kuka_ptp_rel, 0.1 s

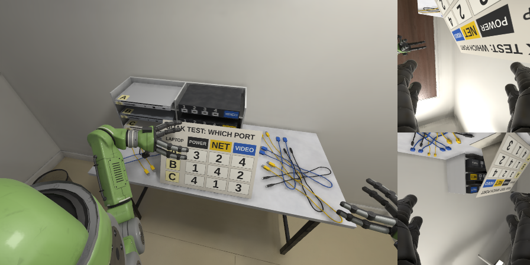R joints 42 13 18 89 128 -129 -106, 547 -295 1026, 56 80 -22, -82 57 0, 126, tips 18 -74 147, 18 74 147, -18 74 147, -18 -74 147. L joints 47 1 36 92 135 -132 -94, 498 282 1085, 60 -78 -20, 79 61 0, 126, tips 18 74 147, 18 -74 147, -18 -74 147, -18 74 147. Torso joints 665. Base. Head 25 41. Camera 108 27 1520, 68 32 -66, 42 -91 -1

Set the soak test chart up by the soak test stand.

R: PTP_REL {A1 0.38, A2 0.02, A3 -0.01, A4 -0.13, A5 0.54, A6 -0.38, A7 0.11}
L: PTP_REL {A1 -0.06, A2 -0.45, A3 0.26, A4 0.65, A5 0.00, A6 0.03, A7 0.29}
SET_base({forward 10.0, left 23.2, turn_left 2.90})
